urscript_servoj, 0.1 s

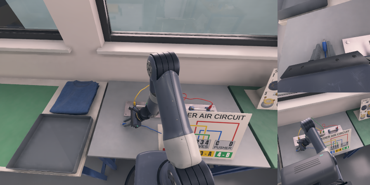R joints -18 62 108 92 46 13, 360 268 25, -9 73 -68, 99 12 0, 23. Torso joints 581. Base. Camera 17 159 781, 63 4 -78, 6 -100 0
servoj([-0.3154, 1.0835, 1.8872, 1.6092, 0.8089, 0.2343])
rq_move(201)
set_torso([0.581])
set_base([0.000, 0.000, 0.0000])

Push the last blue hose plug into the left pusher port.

servoj([-0.3249, 1.1055, 1.8765, 1.6291, 0.8043, 0.2220])
set_base([0.000, 0.000, -0.0002])
